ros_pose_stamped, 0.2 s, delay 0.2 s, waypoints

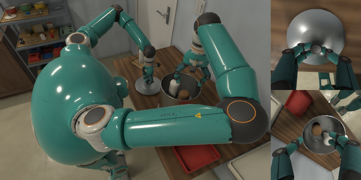R 424 -127 322, 0 0 -100, -72 70 0, 70, tips 0 -44 146, 12 43 147, -12 43 147. L 399 196 43, 0 0 -100, 0 -100 0, 21, tips 0 21 145, 12 -19 146, -12 -14 146. Base. Camera 56 -470 770, 24 63 -74, 93 -38 -3
right_pose: {position: {x: 0.4241, y: -0.1271, z: 0.3224}, orientation: {x: 0.389, y: -0.921, z: 0.002, w: 0.000}}
right_gripper: {position: 0.0698}
right_thumb: {thumb_x: 0.0000, thumb_y: -0.0440, thumb_z: 0.1456}
right_index: {index_x: 0.0115, index_y: 0.0430, index_z: 0.1466}
right_middle: {middle_x: -0.0115, middle_y: 0.0430, middle_z: 0.1466}
left_pose: {position: {x: 0.3989, y: 0.1964, z: 0.0435}, orientation: {x: 1.000, y: 0.000, z: 0.001, w: 0.001}}
left_gripper: {position: 0.0206}
left_thumb: {thumb_x: 0.0000, thumb_y: 0.0212, thumb_z: 0.1446}
left_index: {index_x: 0.0115, index_y: -0.0186, index_z: 0.1462}
left_middle: {middle_x: -0.0115, middle_y: -0.0143, middle_z: 0.1459}
base: {forward: 0.0000, left: 0.0000, turn_left: 0.000}

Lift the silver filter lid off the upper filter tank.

right_pose: {position: {x: 0.4246, y: -0.1268, z: 0.3224}, orientation: {x: 0.389, y: -0.921, z: 0.002, w: 0.000}}
right_gripper: {position: 0.0696}
right_thumb: {thumb_x: 0.0000, thumb_y: -0.0442, thumb_z: 0.1456}
right_index: {index_x: 0.0115, index_y: 0.0428, index_z: 0.1471}
right_middle: {middle_x: -0.0115, middle_y: 0.0428, middle_z: 0.1471}
left_pose: {position: {x: 0.3987, y: 0.1974, z: 0.0383}, orientation: {x: 1.000, y: 0.001, z: 0.000, w: 0.000}}
left_gripper: {position: 0.0061}
left_thumb: {thumb_x: 0.0000, thumb_y: 0.0062, thumb_z: 0.1386}
left_index: {index_x: 0.0115, index_y: -0.0046, index_z: 0.1412}
left_middle: {middle_x: -0.0115, middle_y: -0.0052, middle_z: 0.1428}
base: {forward: -0.0008, left: 0.0002, turn_left: 0.000}
